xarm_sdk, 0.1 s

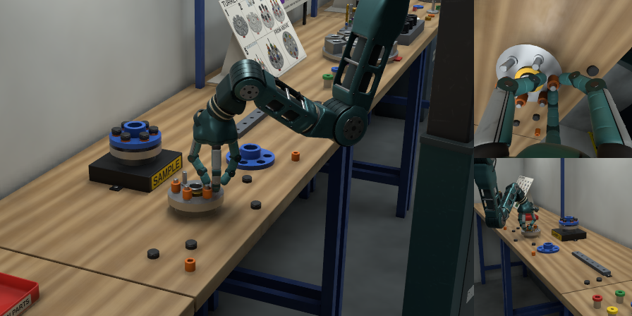R 296 314 65, 0 0 -100, -98 -18 0, 24, tips 0 -21 152, 17 10 152, -17 10 153. Base. Camera -645 1513 760, 55 -74 -39, -80 -60 1
arm.set_servo_cartesian([296.4, 313.8, 65.1, 179.9, 0.2, -79.5])
arm.set_gripper_position(135)
arm.move_thumb(0.0, -20.6, 152.3)
arm.move_index(17.3, 10.0, 152.4)
arm.move_middle(-17.0, 9.8, 152.5)
base.move(0.0, 0.0, 0.0)

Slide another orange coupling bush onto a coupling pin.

arm.set_servo_cartesian([296.4, 313.9, 76.1, 179.8, 0.3, -79.4])
arm.set_gripper_position(150)
arm.move_thumb(0.0, -21.5, 152.3)
arm.move_index(18.1, 10.7, 152.5)
arm.move_middle(-19.0, 11.2, 152.5)
